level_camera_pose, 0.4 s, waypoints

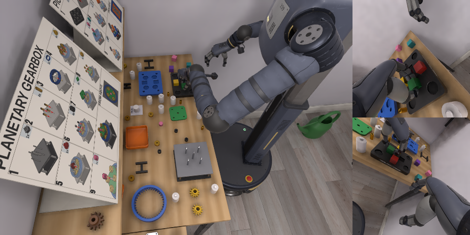R 246 845 939, 0 100 0, -100 0 7, 75, tips 15 2 124, 24 90 126, 6 93 125, -10 40 66, -22 39 60. L 69 872 801, -21 98 -1, 9 1 -100, 26, tips 14 -27 124, 23 -68 125, 6 -68 125, -10 -43 56, -22 -42 51. Base. Camera 1710, 2 83 56, 100 -3 0
R561711485500600500400500507075t500500500i500500500m500500500r500500500l500500500 L517718450479598499509501400026t500500500i500500500m500500500r500500500l500500500 B500500500

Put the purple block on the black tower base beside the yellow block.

R531711485501600500400501509045t500517500i500488500m500484500r500500501 L517714450479598498509500400036t500506500i500496500m500496500r500502505l500502505 B500500499
